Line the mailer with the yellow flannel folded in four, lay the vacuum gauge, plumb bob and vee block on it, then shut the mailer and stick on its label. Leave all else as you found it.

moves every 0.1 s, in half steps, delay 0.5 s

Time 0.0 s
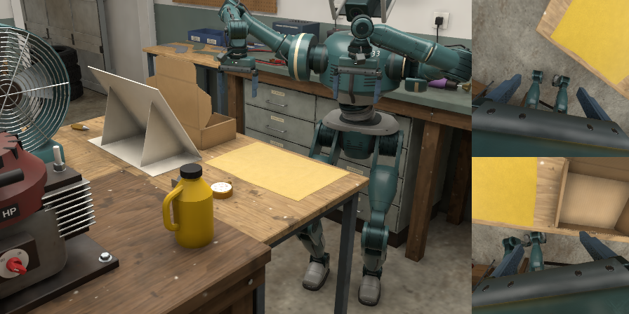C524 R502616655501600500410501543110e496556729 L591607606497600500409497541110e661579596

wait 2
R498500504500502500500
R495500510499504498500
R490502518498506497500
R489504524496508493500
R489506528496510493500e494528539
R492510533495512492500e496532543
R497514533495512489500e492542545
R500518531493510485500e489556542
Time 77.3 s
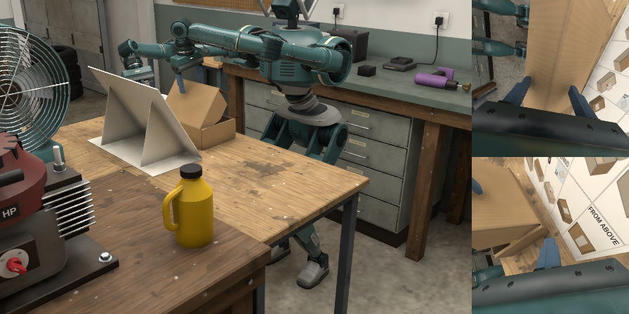C524 R417631679536581453413511452000e434602769 L460615673509599507429512430075e528577658

R547556466500490500500
R533540488e491524514
R524522505
R518508511
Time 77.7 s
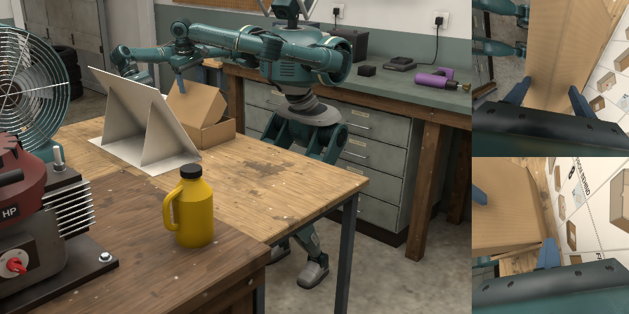C524 R424633666550580468430515430000e441599743 L460615673510599507429512430075e528577658

R510502510
hold
hold
L501516502497500502500
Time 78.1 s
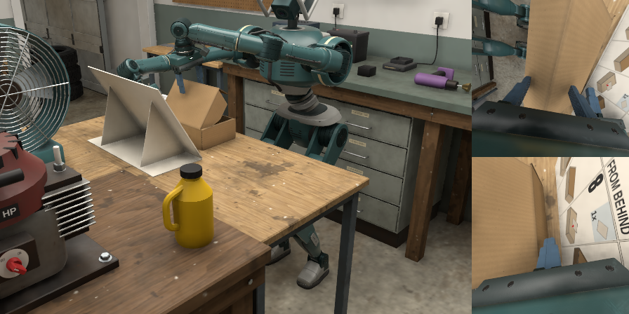C524 R434642658553581473437516424000e446603736 L460615673509599508429512430075e527577658

L504530505
L505540504495500506500
L504540502490498510500
L502542499486498515500
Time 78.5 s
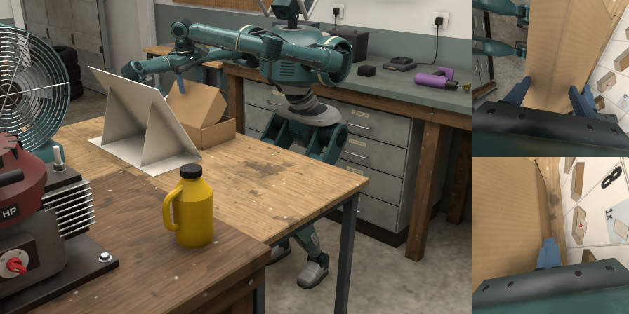C524 R437643659552581473437515424000e443605741 L460615673510599508429512430075e528577658

L498542497485498516500
L496544495483500517500
L496540495481500519500
L496538495480500520500
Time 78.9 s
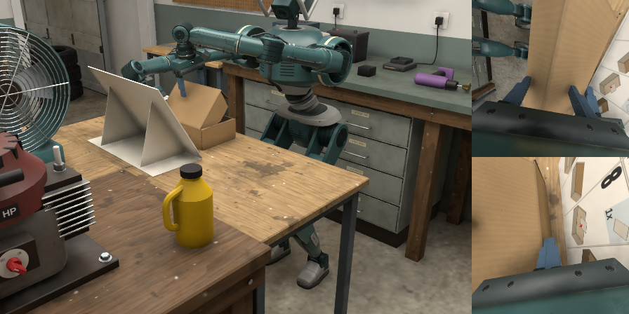C524 R437643659552581473437515424000e443605741 L460620674508600506429510430075e529578655

L499532496480500520500
L499528496483500517500
L499522496485498513500
L499514496
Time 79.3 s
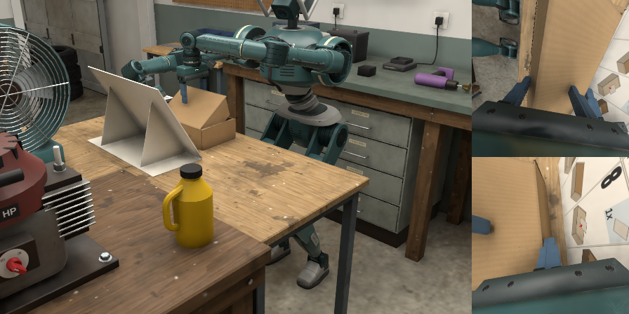C524 R437643659552581473437515424000e443605741 L461627675497600496429495430076e533580649

L499508496497500502500
hold
hold
L500500497511500487500
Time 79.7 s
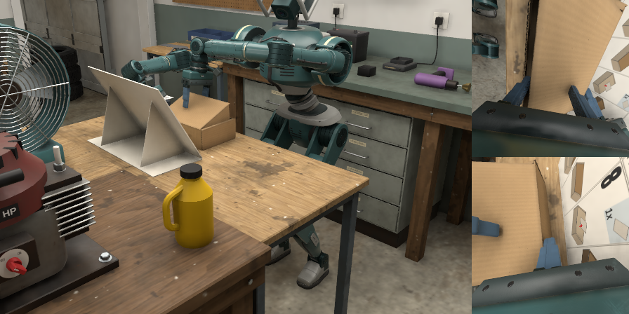C524 R437643659552581473437515424000e443605741 L461633675484597483431476432076e535580646

R497496502 L500496497522500476514
R483478507 L502494499529498472500
R466454515 L504498502527498473525
R451438524500500503500 L506500505521500477500
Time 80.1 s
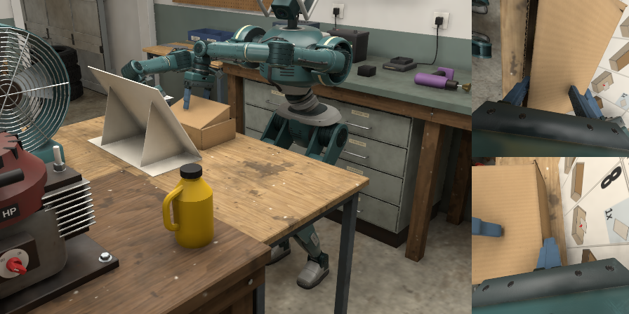C524 R437643659552581473437515424000e443605741 L461635675481596479432471433076e536579645

R445438533498500507540 L510504510512500486510
R445458550492500516540 L513512511507500492500
R448482568488500524540e457498604 L514518512
R461496583484500529536e455508635 L511520512
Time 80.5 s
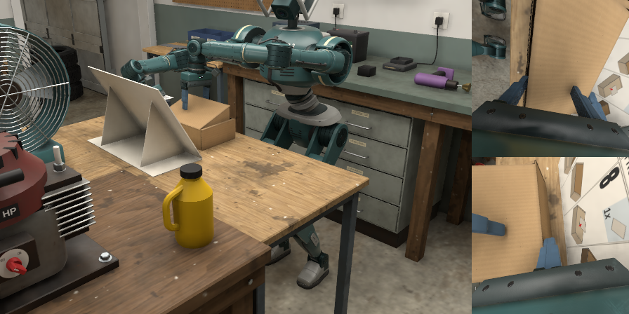C524 R436642660553581473437516424000e443604740 L461633675493599491429489430089e534582647

R480498584484500532500 L509520508e500506497
R501498583482500533500 L506520505498500501500
R519494583482500533500 L505520504495500504500
R536496583482500533500 L504524502492500509500
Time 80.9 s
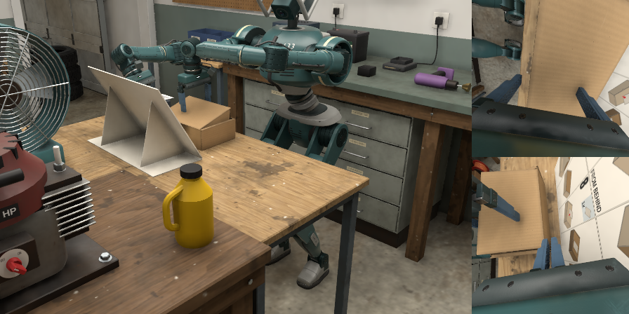C524 R425630666548583471436510424010e441597744 L463634676503600501429503430108e532584649

R546496583482498533500 L502522503488500511495
R550494582484498532500 L501520502487500512500
R549494583484498532500 L501518502488500511491
R545496581482498533500 L500514500493500508500
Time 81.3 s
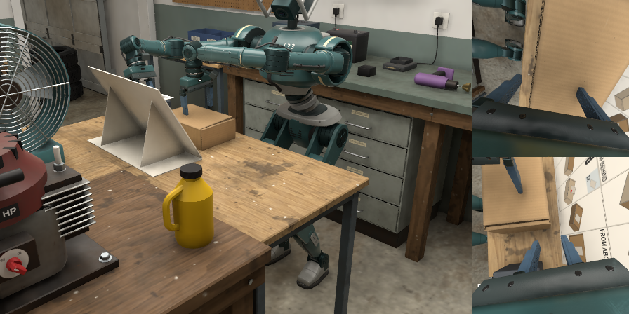C524 R420630684528587460436486424046e434599773 L464637678503600501429502430108e533584648

R538500579482498533500 L499510498498500501491
R524506577482500530500 L496508495
R508512576482500530500 L495508496
R490520574484500532500
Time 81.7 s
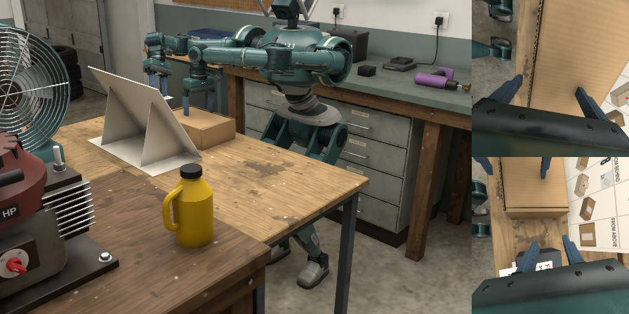C524 R428629701507586449443461428046e438600801 L464640678493599491429489430104e534584646

R478526571484498532500 L496508498502500499500
R471526558486498525500e581480557 L498508497
R473524545490500520500
R481514524494500512500
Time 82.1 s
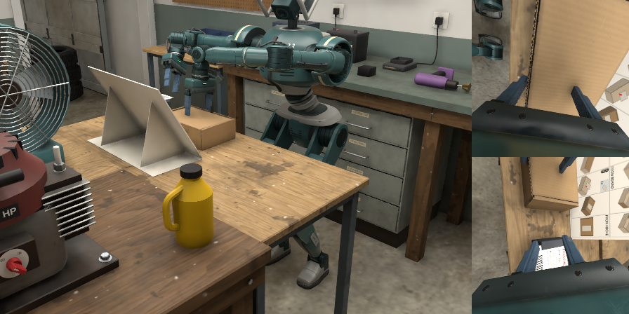C524 R435628718487577438455439434046e452597826 L463640677488598486430482431087e535583645

R492508509498500504500
hold
hold
hold
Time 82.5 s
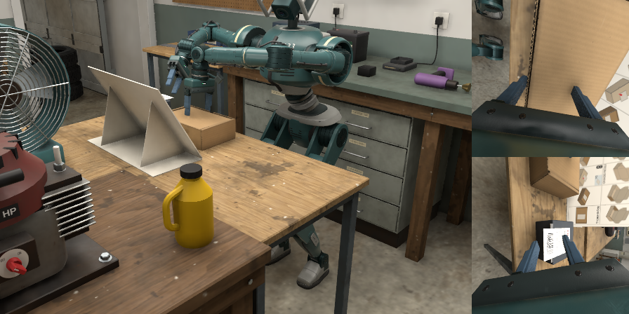C524 R432633732472565429470424442046e471591843 L463640677489598486430482431087e535583646

hold
hold
R496502498
hold
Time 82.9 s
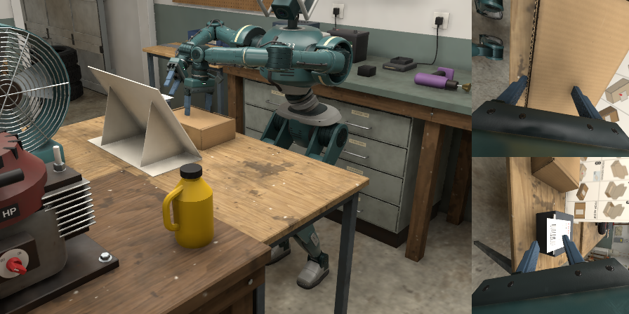C524 R429635736468561427475421445046e475590845 L463640677489598486430483431087e535583646

hold
R499500498
hold
R494502492 L498494497
R483508477 L499466498
R478510469 L506442488502500499460
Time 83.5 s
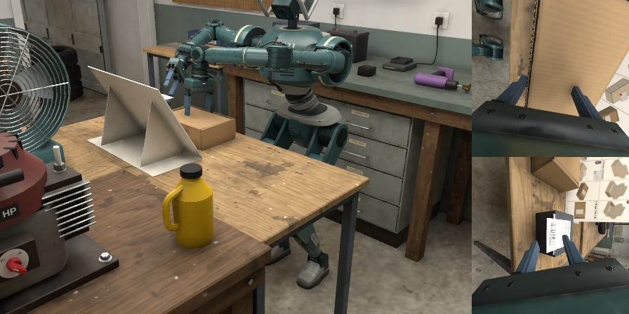C524 R429635735468561427474421445046e475591845 L463640677489598486430483431087e535583646

R477506472 L522436466503500498460
R481502481500500500460 L538456440506500495460
R490500490500500500460 L549478417508500491460
R492496493498500501460 L555492405508500491460
R498500497500500500464 L556498404508500491460
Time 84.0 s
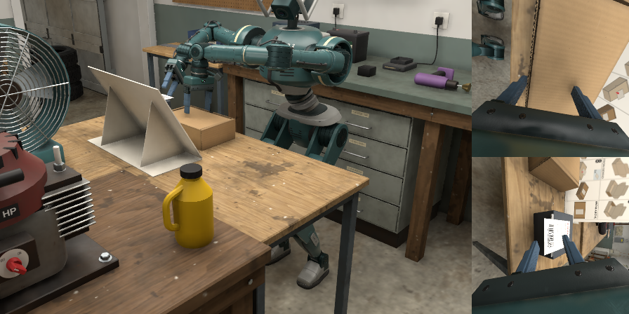C524 R427636732468561427474421445046e472591843 L463636677489599487430483431087e535582646

L553496414507500492460
L542498429507500492462
L529500452
L515500477500500497500
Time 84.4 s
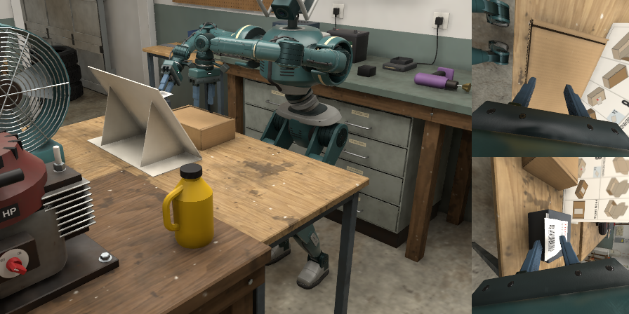C524 R424636729469561427474421444031e467593840 L471628663493599491429489430052e543578639

hold
hold
hold
hold
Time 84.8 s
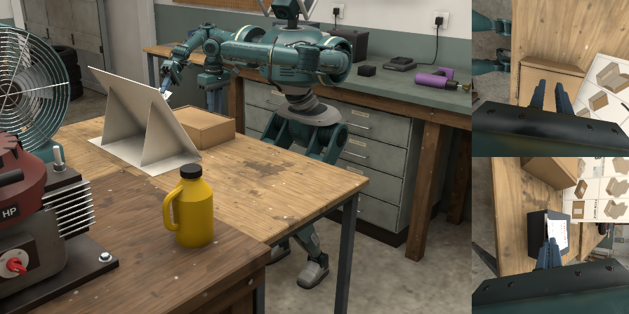C524 R424636729469561427474421445000e466593840 L481627646498600497429497430016e555580630

R500474503
R501446502
R502428496 L500500500
R506428488
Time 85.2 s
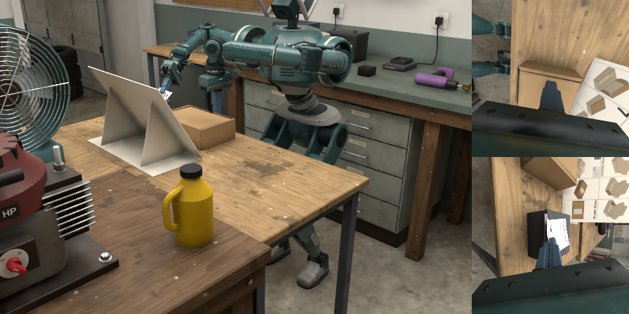C524 R424636729468561427474421445000e466593840 L483627644499600497429497430000e557580629

R518438470
R531450448498502501500
R543472424
R553488409500504500500
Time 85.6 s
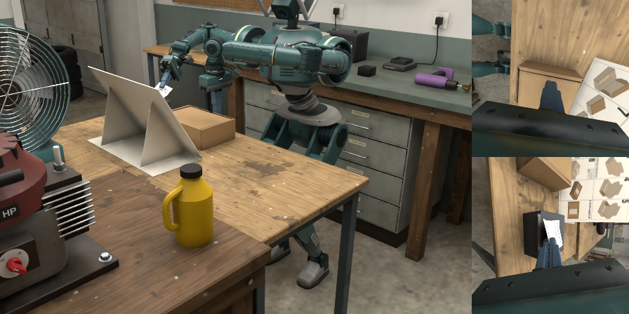C524 R424629729468561427474421445000e467593840 L483627645499600497429497430000e557580629

R556498404500504500500
R556498404e419516386
R556498407500504500500
R554496408500504500500
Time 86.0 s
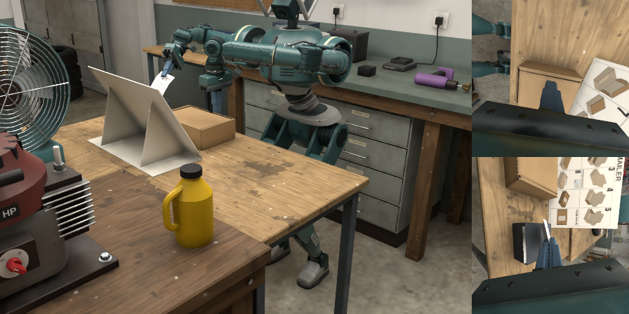C524 R429617721468561428474421445000e462594836 L483627645499600497429497430000e557580629

R554498408500504500500
R554500408500504500500
R554498408
R552500412498504501500
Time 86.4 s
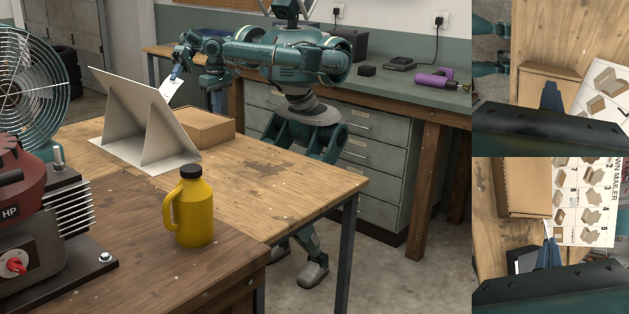C524 R440616702466561428473421445000e445598816 L483627645499600497429497430000e557580629

R540512436
R527528463
R516540488
R512546503 L495500504
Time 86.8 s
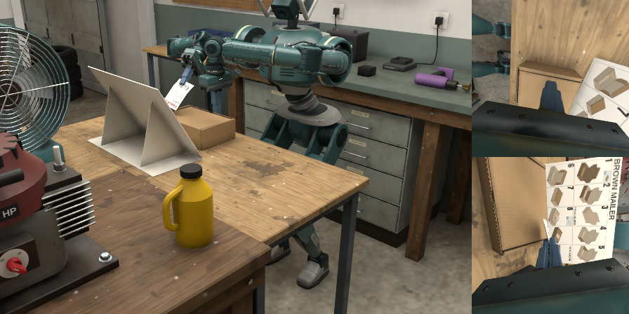C524 R453615680464561430471421446000e434600781 L483627644499600497429497430000e557580629

R515546514 L472502516
R517546520 L442502533500498500500
R514542519e501514512 L417502546
R511538515502500499500 L403502554500498500500
